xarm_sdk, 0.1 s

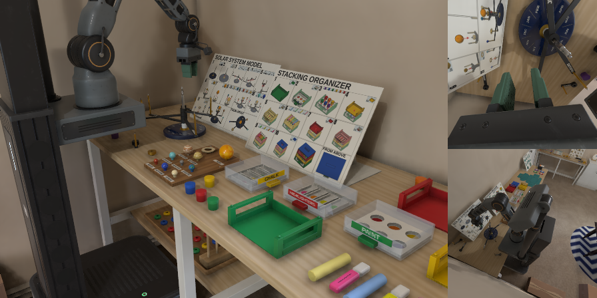R 459 66 981, -1 -1 -100, -90 -43 1, 28. Base. Camera -354 -1303 1285, 54 76 -37, 81 -58 -2
arm.set_servo_cartesian([459.5, 66.5, 981.5, 179.6, -0.2, -64.3])
arm.set_gripper_position(257)
base.move(0.0, 0.0, 0.0)

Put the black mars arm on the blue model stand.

arm.set_servo_cartesian([481.9, 115.4, 974.9, 180.1, -0.1, -68.3])
